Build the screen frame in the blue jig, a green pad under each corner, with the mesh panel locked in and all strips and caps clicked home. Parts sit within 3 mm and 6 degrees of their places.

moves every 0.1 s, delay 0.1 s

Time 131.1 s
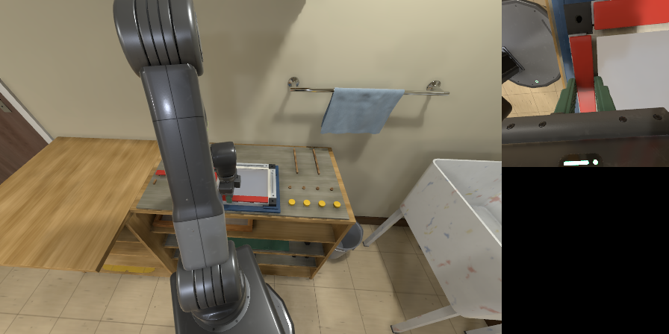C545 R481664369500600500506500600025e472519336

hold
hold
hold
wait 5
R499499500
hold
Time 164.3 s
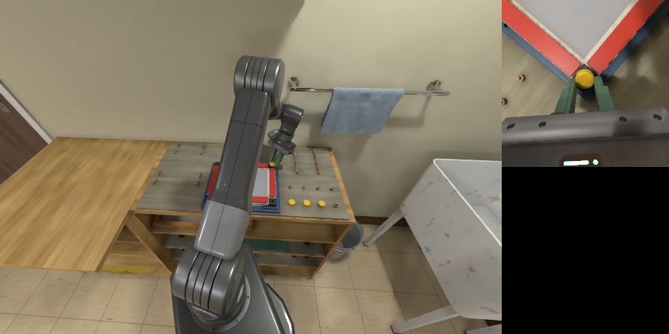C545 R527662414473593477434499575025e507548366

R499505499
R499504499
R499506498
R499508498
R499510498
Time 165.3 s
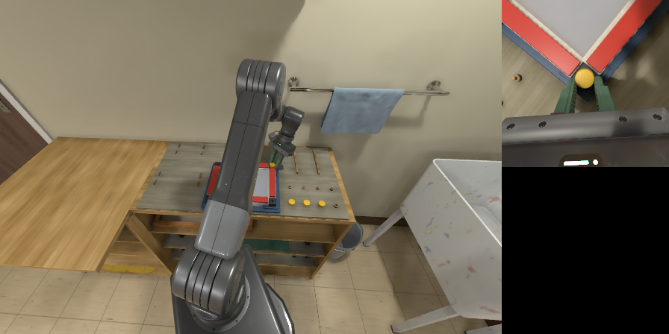C545 R528665415471593477434498575025e508550368

hold
hold
R499499499
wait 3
R500499499500500500515
R500499499500500500508
hold
hold
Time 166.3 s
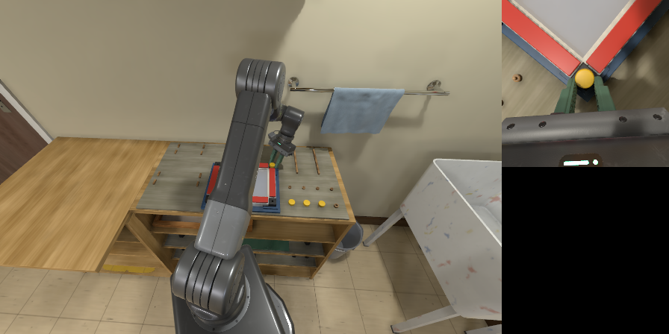C545 R528664414471593477434498575025e508549367

hold
hold
R500498499503500496500
R505491501514500482500
R506485502522500471500
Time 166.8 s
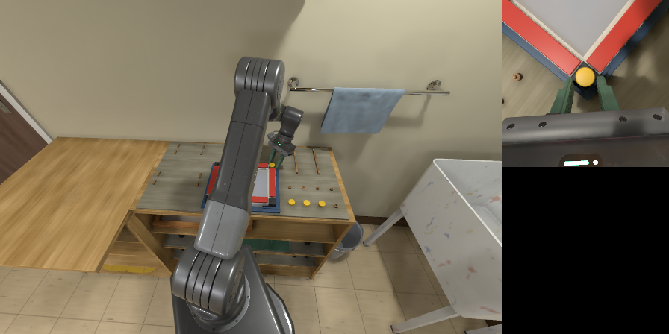C545 R528664414477595481434499575033e507548366

R496486495517500479500
R487494491507500493467
R491499493
hold
hold
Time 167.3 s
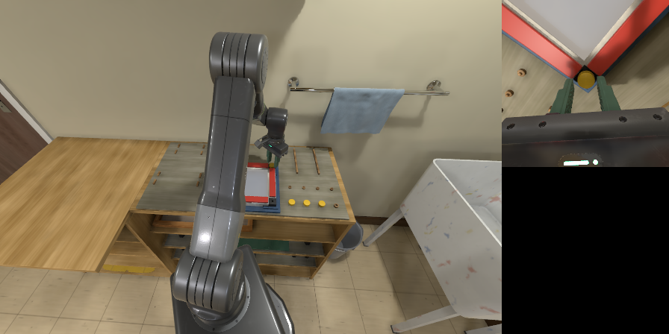C545 R526660413500600500434500575030e497534356

R499499499
hold
R499500499
R499503499
R499506499
R500506499
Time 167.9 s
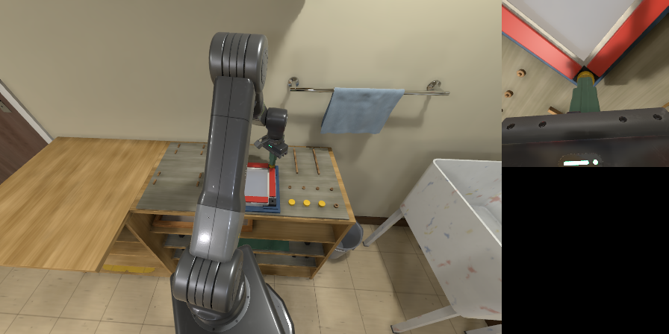C545 R526661413500600500434500575000e497535357

R500504499
hold
hold
R500491498500500499539
R502479495
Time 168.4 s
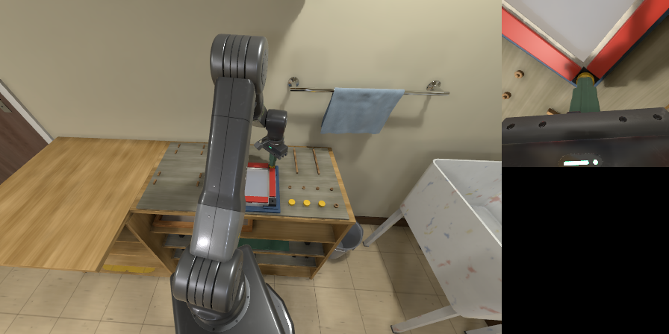C545 R526662413500600500434500575000e497535358

R511475486500500500500
R522481475
R532489465
R537494460
R539496457
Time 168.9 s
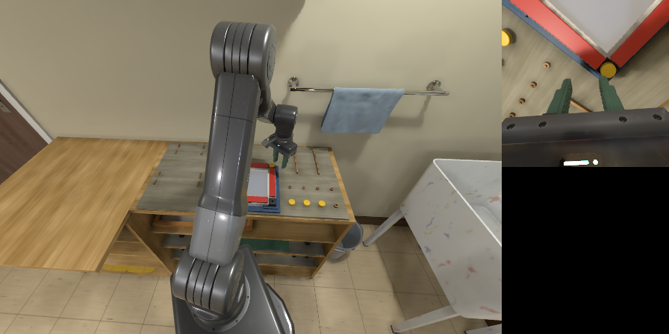C545 R535653403500600500434500575039e501529348

R540496456
R541499455
R543503456
R543507458
R539510460
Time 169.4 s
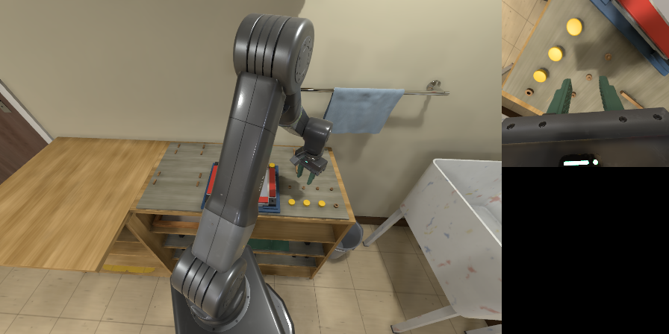C545 R557653380500600500434500575039e513525338

R530515468500499499500
R520518478
R511517489
R504513496
R501507499
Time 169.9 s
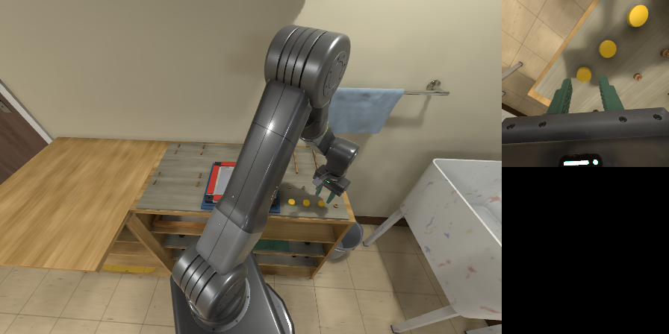C545 R572661366500600501434500575039e524529335

hold
R499500500
hold
hold
hold
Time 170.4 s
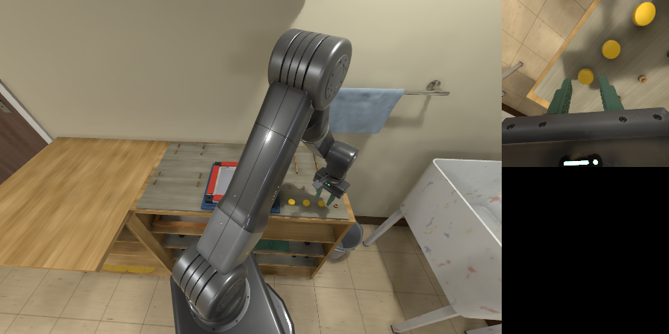C545 R572663366501600500434500575039e525530336

R499507499
R498514499
R497516499
R498513499
R499509498
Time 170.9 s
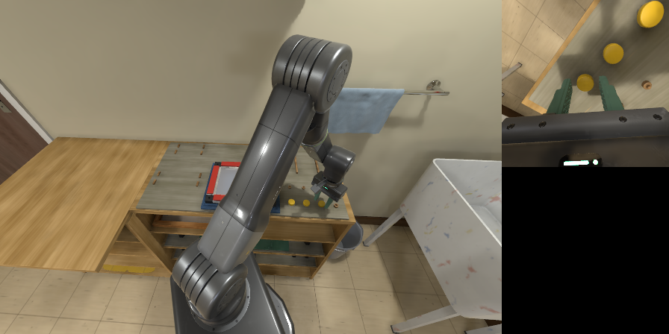C545 R572668365501600500434500575039e527533339

R500506499500500500461
R499503499
hold
hold
hold
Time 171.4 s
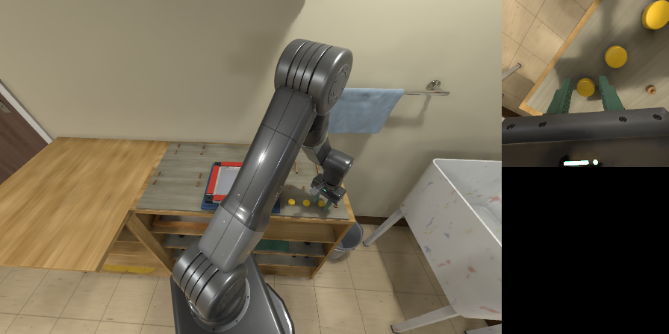C545 R572671365501600500434500575029e528534340

hold
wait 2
R500488499
R499476499
R493464499
R484458499
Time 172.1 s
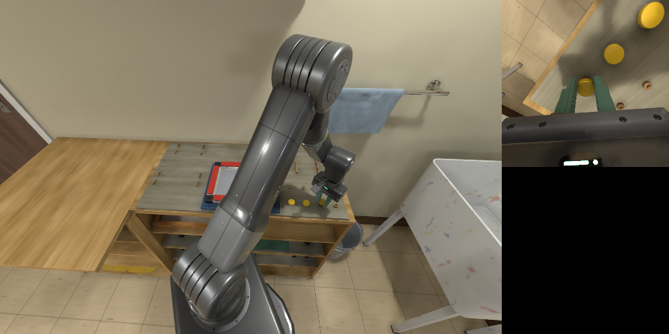C545 R572666365501600500434500575025e526531338

R469461500
R455470501
R446483501
R441492499
R439498498
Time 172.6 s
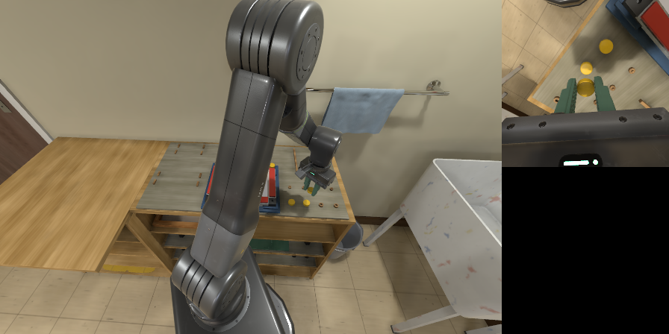C545 R553649365501600500434501575025e508519327

R437501499
R436501500
R435500501
R435500502
R436500502
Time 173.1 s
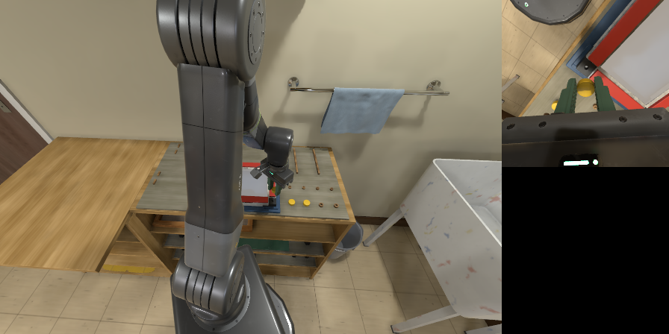C545 R520648365501600500434501575025e491513322

R437500501
R437499500
R437501500
R438503501
R441506502
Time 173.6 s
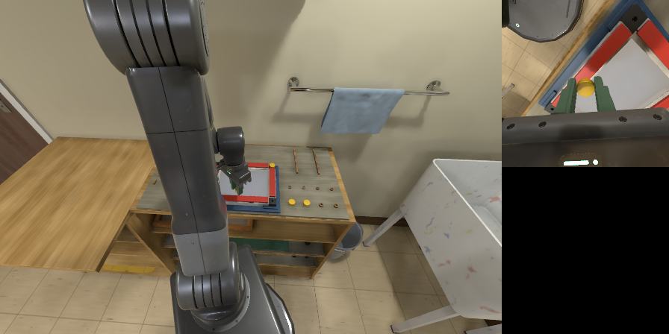C545 R486648366502600500434501575025e476512318

R446510503
R458516502
R472520502
R485518502
R495513501
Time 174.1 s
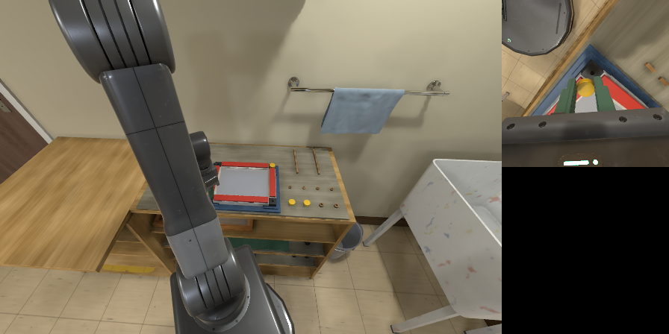C545 R461655366501600500434501575025e464515323

R500506500
hold
R500500499
hold
hold
hold
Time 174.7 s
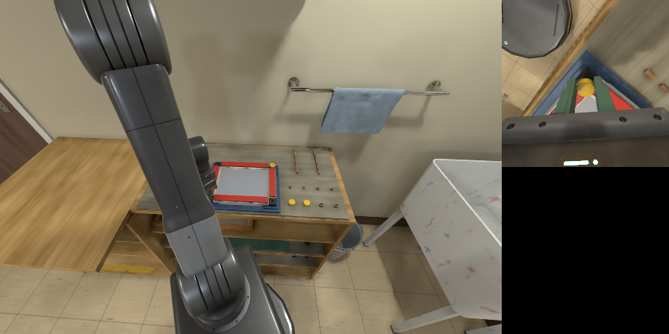C545 R460659367501600500434500575025e462517327

hold
hold
R501500500
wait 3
R501500501497500504500
R501499502493500508500
R500499502492500510500
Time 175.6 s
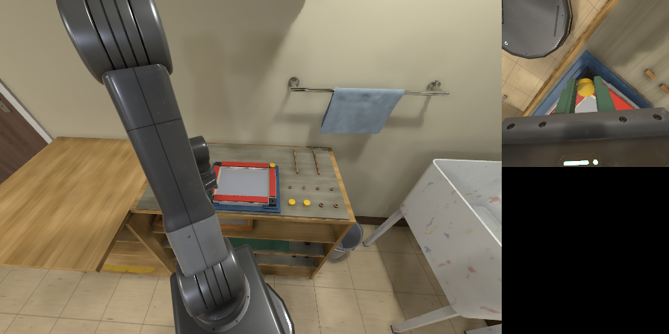C545 R460659367499600499434500575025e463517328

R498499501492500510500
R499498501492500509500
R500497501493500509500
R500498500496500506500
hold
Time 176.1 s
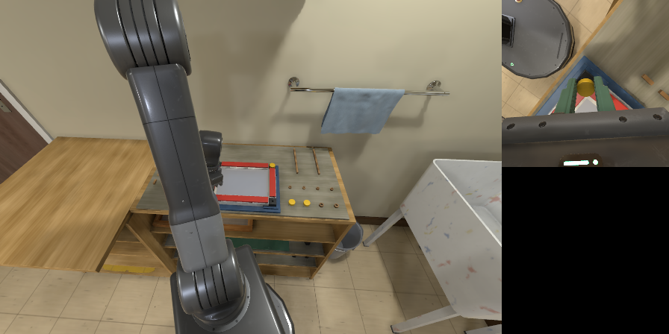C545 R460658368481597484434499575025e468519334

hold
hold
hold
R500504500
R500508499500500499500
R500508499
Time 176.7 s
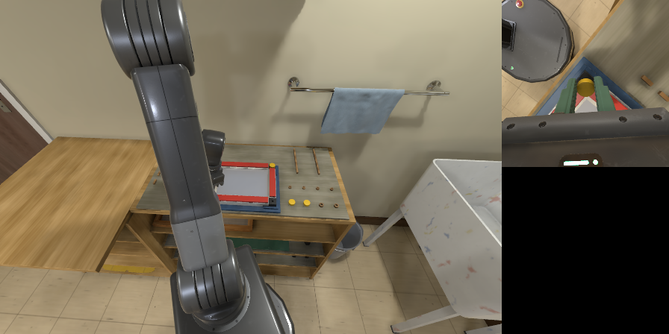C545 R460659368479596483434499575025e468520335

R500506499
R500505499
R500504500
R500504499
R500504499
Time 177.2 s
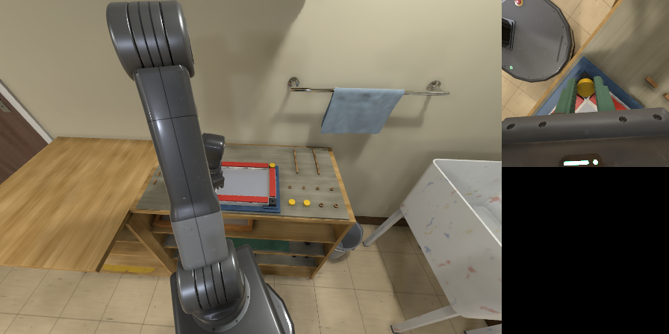C545 R460662368480597483434500575025e467522338

R500503499
hold
hold
hold
hold
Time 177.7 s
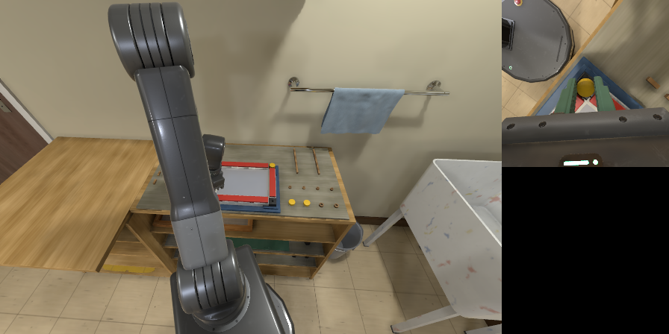C545 R460663368480597483434500575025e467522339

hold
R500499500500500500515
R500499500500500500510
hold
hold
